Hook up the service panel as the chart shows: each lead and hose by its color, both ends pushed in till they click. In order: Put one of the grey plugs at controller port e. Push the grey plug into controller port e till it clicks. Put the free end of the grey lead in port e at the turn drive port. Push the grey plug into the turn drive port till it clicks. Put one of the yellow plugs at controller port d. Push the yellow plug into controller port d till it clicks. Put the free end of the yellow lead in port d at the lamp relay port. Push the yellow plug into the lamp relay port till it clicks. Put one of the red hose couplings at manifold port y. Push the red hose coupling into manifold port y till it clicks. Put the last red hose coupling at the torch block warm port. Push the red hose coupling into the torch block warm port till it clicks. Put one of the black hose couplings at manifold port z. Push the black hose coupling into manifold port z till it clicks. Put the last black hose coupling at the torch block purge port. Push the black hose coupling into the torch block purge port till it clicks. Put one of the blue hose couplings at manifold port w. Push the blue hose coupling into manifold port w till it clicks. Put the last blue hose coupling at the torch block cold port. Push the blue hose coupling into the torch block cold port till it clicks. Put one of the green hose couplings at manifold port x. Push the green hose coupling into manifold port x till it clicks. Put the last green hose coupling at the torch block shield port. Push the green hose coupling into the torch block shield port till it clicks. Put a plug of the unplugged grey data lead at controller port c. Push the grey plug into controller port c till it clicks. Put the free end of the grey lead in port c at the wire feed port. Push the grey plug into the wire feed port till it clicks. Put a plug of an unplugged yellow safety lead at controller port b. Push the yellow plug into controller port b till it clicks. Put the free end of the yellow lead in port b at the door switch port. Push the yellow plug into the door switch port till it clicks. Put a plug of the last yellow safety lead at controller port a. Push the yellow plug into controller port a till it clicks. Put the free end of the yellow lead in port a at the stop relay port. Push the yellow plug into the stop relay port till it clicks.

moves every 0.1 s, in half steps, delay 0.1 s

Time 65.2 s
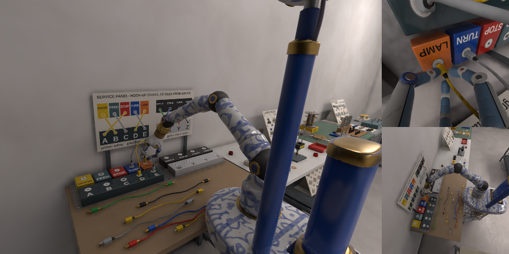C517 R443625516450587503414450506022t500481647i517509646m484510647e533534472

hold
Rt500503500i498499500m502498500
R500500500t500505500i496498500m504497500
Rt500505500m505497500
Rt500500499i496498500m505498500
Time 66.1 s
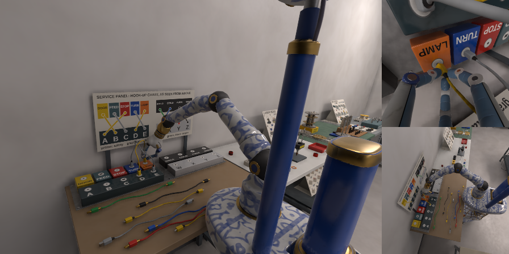C517 R443625516450587503414450506011t500483647i511506647m491505647e533534472

Rt500505498i495497497m506497496
Rt500512495i487493492m513493491
Rt500517492i481490487m520489486
Rt500516492i480489487m520489486
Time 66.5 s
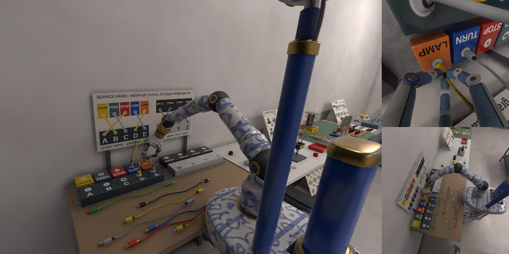C517 R443625516450587503414450506007t500485646i510505647m492504647e534534472

R500502500
R500510500
R502518501
R502526501500500500500
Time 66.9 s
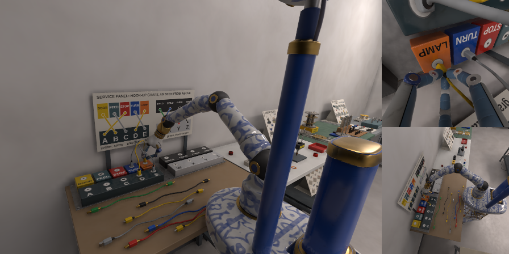C517 R443625516450586503414450506006t500487646i510506647m493505647e534534473

R504532501
R506532499
R504530498
R504530501
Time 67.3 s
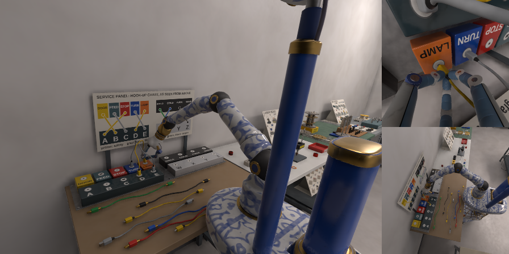C517 R443627516448586504415448506007t500491644i509510647m493508647e534535473

R504530501
R504530501
hold
hold
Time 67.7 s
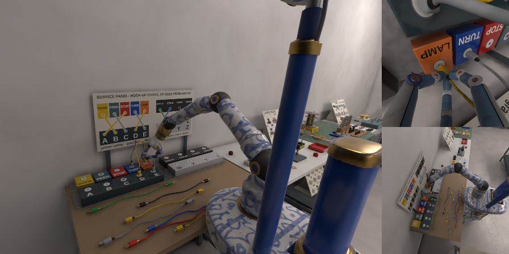C517 R444627516448585504415448506007t500492643i509511647m493509647e535535474

R504530498
R505530496
R506530499t500508496
R505524503
